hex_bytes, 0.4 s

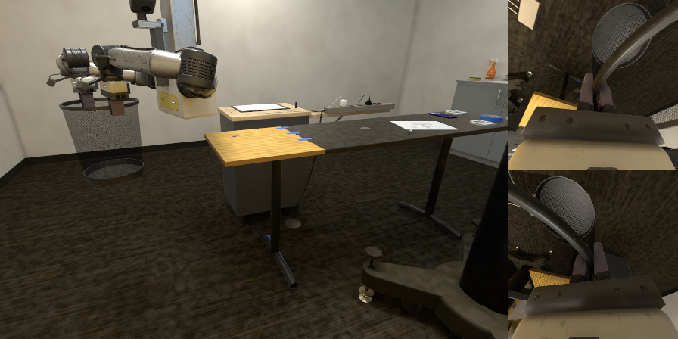R -657 170 1116, 6 100 -5, -75 7 66, 8. L -469 168 957, -6 100 6, -73 -8 68, 6. Base. Camera 1111, 0 37 93, 100 1 0

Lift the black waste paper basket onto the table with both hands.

7F87DD610800800800FFF80C82260F800800800FEB800800800
